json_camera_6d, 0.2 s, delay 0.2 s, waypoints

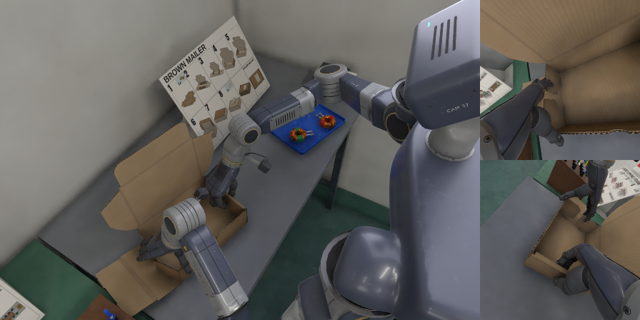R -37 119 1068, 12 59 80, -74 59 -33, 4, tips 15 37 124, 23 56 123, 6 57 123, -10 43 53, -23 41 51. L -157 252 939, 24 74 62, 89 9 -46, 96, tips -7 -6 123, 21 -130 107, 4 -130 108, -12 -130 104, -31 -125 84. Base. Camera 922, -6 -66 -75
{"right": {"position": [-0.037, 0.119, 1.068], "rotation": [0.665, 0.549, -0.506, -0.737, 0.593, -0.326], "gripper": 0.004, "thumb": [0.015, 0.037, 0.124], "index": [0.023, 0.056, 0.123], "middle": [0.006, 0.057, 0.123], "ring": [-0.010, 0.043, 0.053], "little": [-0.023, 0.041, 0.051]}, "left": {"position": [-0.157, 0.252, 0.939], "rotation": [0.397, -0.662, 0.636, 0.885, 0.093, -0.456], "gripper": 0.096, "thumb": [-0.007, -0.006, 0.123], "index": [0.021, -0.130, 0.107], "middle": [0.004, -0.130, 0.108], "ring": [-0.012, -0.130, 0.104], "little": [-0.031, -0.125, 0.084]}, "base": [0.000, 0.000, 0.000]}

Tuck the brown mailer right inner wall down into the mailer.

{"right": {"position": [-0.033, 0.129, 1.082], "rotation": [0.660, 0.535, -0.528, -0.737, 0.597, -0.317], "gripper": 0.000, "thumb": [0.021, 0.076, 0.102], "index": [0.021, 0.043, 0.117], "middle": [0.006, 0.044, 0.116], "ring": [-0.011, 0.043, 0.056], "little": [-0.021, 0.041, 0.051]}, "left": {"position": [-0.166, 0.255, 0.923], "rotation": [0.559, -0.571, 0.601, 0.787, 0.139, -0.600], "gripper": 0.096, "thumb": [-0.009, -0.011, 0.124], "index": [0.016, -0.131, 0.105], "middle": [0.007, -0.125, 0.111], "ring": [-0.012, -0.130, 0.105], "little": [-0.031, -0.125, 0.084]}, "base": [0.000, 0.000, 0.001]}
